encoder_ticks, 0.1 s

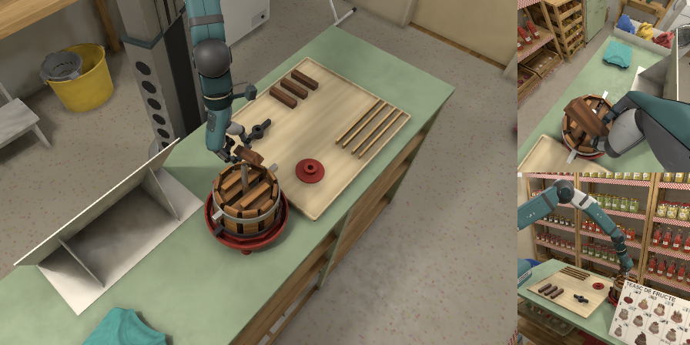R joints 54 50 85 27 68, 464 -494 251, 47 30 -83, -32 -82 -47, 10, tips 15 29 123, 15 64 125, 7 45 63. Torso joints 802. Base. Camera 720 -993 992, -22 52 -83, 92 39 0
2663,2614,3015,2352,2820,10,15,29,123,15,64,125,7,45,63,802,0,0,2048

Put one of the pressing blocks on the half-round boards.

2667,2661,2968,2376,2811,0,16,40,121,18,53,122,7,45,62,802,0,0,2048
